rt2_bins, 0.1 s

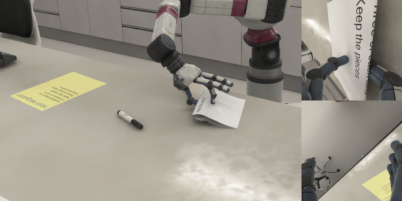R 459 29 285, 0 0 -100, 0 100 0, 126, tips 0 -75 145, 23 74 147, 0 74 147, -23 74 147. L 410 558 32, -58 33 -74, 65 -36 -67, 13, tips 0 18 144, 23 -89 139, 0 -13 145, -23 -90 139. Camera 731 2010 732, -8 -90 -42, -99 12 -6

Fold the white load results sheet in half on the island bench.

0 128 128 128 128 128 128 0 128 128 128 128 128 128 128 128 128 128 128 128 127 129 128 122 117 128 163 128 128 128 128 128 128 128 128 128 128 124 125
